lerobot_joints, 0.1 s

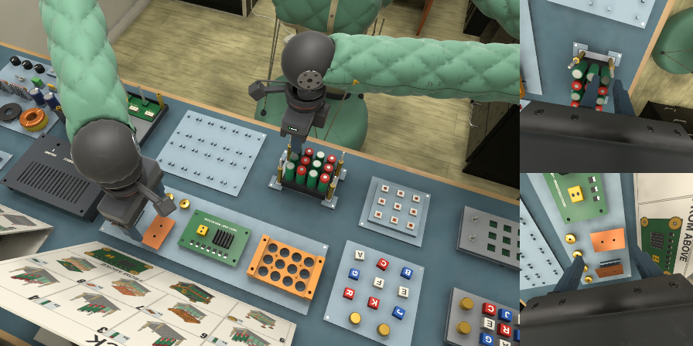R joints 116 18 -126 72 -58 73 -49, 948 -86 71, 0 0 -100, 100 1 0, 78. L joints 100 42 -91 113 98 -92 161, 698 121 87, 0 0 -100, -100 0 0, 24. Torso joints 455. Base. Camera 1134 222 698, -47 -21 -86, -38 93 -1
{"right_j1.pos": 115.7, "right_j2.pos": 18.4, "right_j3.pos": -125.9, "right_j4.pos": 72.3, "right_j5.pos": -57.6, "right_j6.pos": 73.5, "right_j7.pos": -49.1, "right_grip.pos": 70, "left_j1.pos": 100.2, "left_j2.pos": 42.3, "left_j3.pos": -90.7, "left_j4.pos": 113.3, "left_j5.pos": 98.5, "left_j6.pos": -92.4, "left_j7.pos": 161.4, "left_grip.pos": 22, "t1.pos": 455.5, "forward.pos": 0.0, "left.pos": 0.0, "turn_left.pos": 0.0}

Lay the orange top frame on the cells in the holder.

{"right_j1.pos": 115.7, "right_j2.pos": 18.4, "right_j3.pos": -125.9, "right_j4.pos": 72.3, "right_j5.pos": -57.6, "right_j6.pos": 73.5, "right_j7.pos": -49.1, "right_grip.pos": 70, "left_j1.pos": 101.0, "left_j2.pos": 42.1, "left_j3.pos": -90.0, "left_j4.pos": 112.9, "left_j5.pos": 99.5, "left_j6.pos": -93.5, "left_j7.pos": 161.3, "left_grip.pos": 22, "t1.pos": 455.5, "forward.pos": -0.1, "left.pos": 0.1, "turn_left.pos": 0.0}
